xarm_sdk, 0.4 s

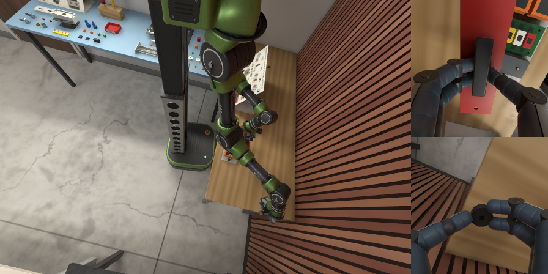R 449 -599 88, 0 1 -100, -36 93 1, 16, tips 0 -16 129, 12 17 130, -12 17 130. L 336 -188 115, 12 -8 -99, -99 2 -12, 7, tips 0 13 144, 12 -10 145, -12 -10 145. Base. Camera 16 -640 1069, 7 40 -91, 99 8 11
right.set_servo_cartesian([449.0, -598.9, 88.2, 179.2, 0.1, -158.7])
right.set_gripper_position(108)
right.move_thumb(0.0, -16.5, 128.5)
right.move_index(11.5, 16.5, 130.1)
right.move_middle(-11.5, 16.8, 130.2)
left.set_servo_cartesian([335.9, -188.2, 114.7, -173.2, -4.5, -91.5])
left.set_gripper_position(44)
left.move_thumb(0.0, 13.5, 144.3)
left.move_index(11.5, -10.1, 144.7)
left.move_middle(-11.5, -10.2, 144.6)
base.move(0.0, 0.0, 0.0)

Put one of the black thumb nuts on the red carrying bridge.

right.set_servo_cartesian([449.9, -606.5, 89.1, 179.8, 0.0, -158.7])
right.set_gripper_position(8)
right.move_thumb(0.0, -12.9, 126.6)
right.move_index(11.5, 14.4, 128.7)
right.move_middle(-11.5, 13.2, 128.7)
left.set_servo_cartesian([274.4, -229.5, 79.8, -174.1, -0.2, -100.8])
left.set_gripper_position(0)
left.move_thumb(0.0, -4.5, 136.3)
left.move_index(11.5, 5.4, 137.2)
left.move_middle(-11.5, 5.3, 137.1)
base.move(0.1, -0.2, 0.0)
